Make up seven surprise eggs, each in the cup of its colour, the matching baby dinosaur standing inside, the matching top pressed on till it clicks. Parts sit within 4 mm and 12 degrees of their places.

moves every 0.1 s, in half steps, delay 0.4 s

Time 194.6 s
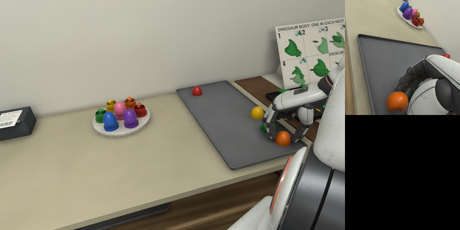C533 R583625400500600500413500549037t521536676i534595678m508594677r486557587l470557579e570487330

R494448501r500501497l500501497
R474434507500502500500
R443430520r499502499
R441448521498502500500
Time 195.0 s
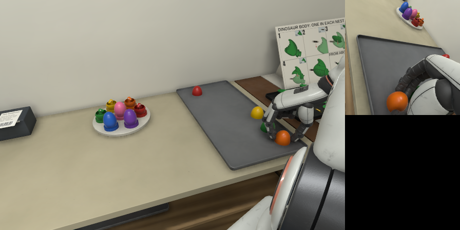C533 R583624401500600500413500550037t521536676i534596678m509594678r486558583l470558575e569487329

R468476510
R494494501r500502499
hold
hold
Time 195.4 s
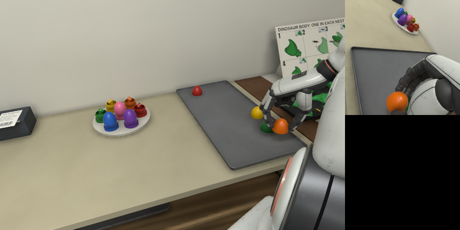C533 R577611403500600500414500550037t521536676i534595678m509594678r486559580l469559573e563481324

hold
R467492514502502500500
R433488530
R412490542500502500500
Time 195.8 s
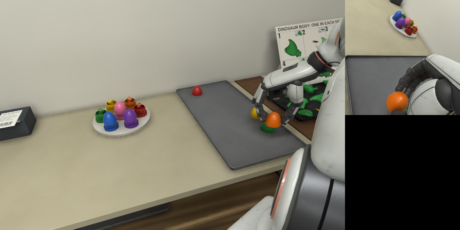C533 R573608404501600499414501551037t521536676i534595678m509594678r486561579l469559572e560479323

R407496549500504500500
R403496551
R399496548502504500500
R398496545
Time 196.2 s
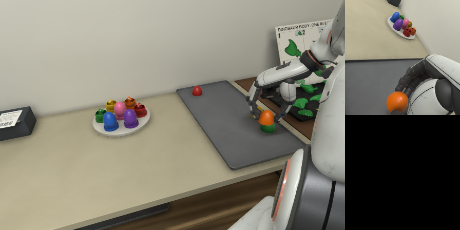C533 R566607407500600500414500552037t521536676i534595678m509594678r486561579l469559572e557479323

R398498545504504501500
R399496550504504503500
R401494550504504503500
R401496548
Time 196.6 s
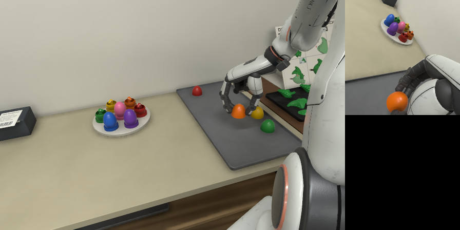C533 R545606418501600498416502554037t521536676i534595678m509594678r486561579l469559572e550479327

R397498547504504501500
R397498547
R398498545504504503500
R398498545504504503500
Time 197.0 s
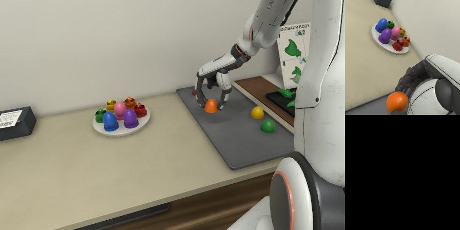C533 R523606429501600498417501556037t521536676i534595678m509594678r486561579l469559572e542481331

R398498545
R397498549504504501500
R397496549
R397496549504504503500
